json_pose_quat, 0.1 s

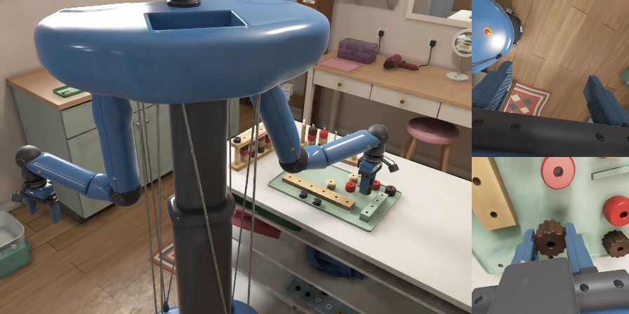R 107 -664 862, 0 0 -100, 56 -83 0, 38. L 219 472 864, 0 0 -100, 64 77 0, 94. Base. Camera -1007 152 1768, 82 -23 -52, -26 -97 2
{"right": {"position": [0.107, -0.664, 0.862], "rotation": [0.001, -0.956, -0.293, 0.001], "gripper": 0.038}, "left": {"position": [0.219, 0.472, 0.864], "rotation": [0.001, 0.343, 0.939, 0.000], "gripper": 0.094}, "base": [0.000, 0.000, 0.000]}

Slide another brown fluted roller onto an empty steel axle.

{"right": {"position": [0.119, -0.664, 0.872], "rotation": [0.002, -0.956, -0.293, 0.001], "gripper": 0.000}}
